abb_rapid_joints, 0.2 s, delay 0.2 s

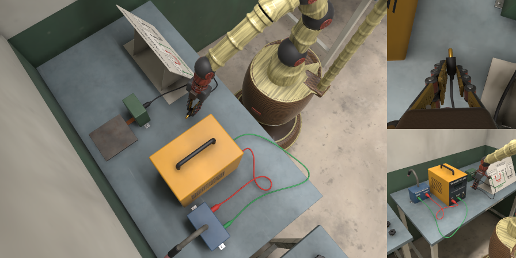R joints 23 -11 34 105 6 37 -32, 505 -178 890, 26 -4 -96, 8 -99 7, 19. Torso joints 38. Base. Camera 883 223 2136, -23 -25 -94, -66 75 -4
MoveAbsJ [22.6,-11.3,33.6,105.4,5.8,37.1,-32.0], vmax, fine, tool0;
g_MoveTo 19.4;
Set_torso [37.6];
Set_base [0.0,0.0,0.0];

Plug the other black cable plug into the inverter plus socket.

MoveAbsJ [14.0,-20.0,33.0,114.2,0.9,38.1,-9.1], vmax, fine, tool0;
g_MoveTo 0.2;
